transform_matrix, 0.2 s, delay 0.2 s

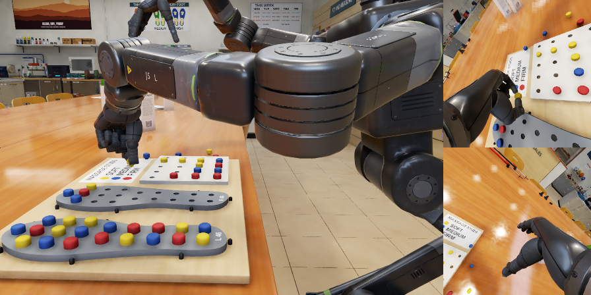R 582 -117 323, 0 0 -100, 100 0 0, 96, tips 15 -12 123, 21 106 124, 4 106 125, -13 107 122, -28 104 102. L 566 171 53, 0 0 -100, -54 84 0, 4, tips 18 -33 106, 18 -59 108, 6 -45 63, -10 -42 56, -22 -42 51. Camera 345 770 230, 6 -97 -22, -100 -6 1
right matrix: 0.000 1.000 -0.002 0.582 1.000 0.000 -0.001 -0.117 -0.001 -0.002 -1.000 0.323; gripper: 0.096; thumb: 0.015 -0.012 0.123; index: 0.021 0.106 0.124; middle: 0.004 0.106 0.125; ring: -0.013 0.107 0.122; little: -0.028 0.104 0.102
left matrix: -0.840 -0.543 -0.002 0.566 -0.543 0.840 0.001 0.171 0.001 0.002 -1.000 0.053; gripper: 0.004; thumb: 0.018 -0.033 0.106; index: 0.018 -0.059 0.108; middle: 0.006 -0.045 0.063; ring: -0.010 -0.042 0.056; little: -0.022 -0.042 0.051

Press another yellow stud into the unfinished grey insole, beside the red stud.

right matrix: 0.000 1.000 -0.001 0.582 1.000 0.000 -0.001 -0.117 -0.001 -0.001 -1.000 0.323
left matrix: -0.932 -0.363 -0.005 0.586 -0.363 0.932 0.006 0.236 0.002 0.007 -1.000 0.052; gripper: 0.000; thumb: 0.018 -0.039 0.103; index: 0.020 -0.051 0.104; ring: -0.010 -0.041 0.057; little: -0.021 -0.042 0.052
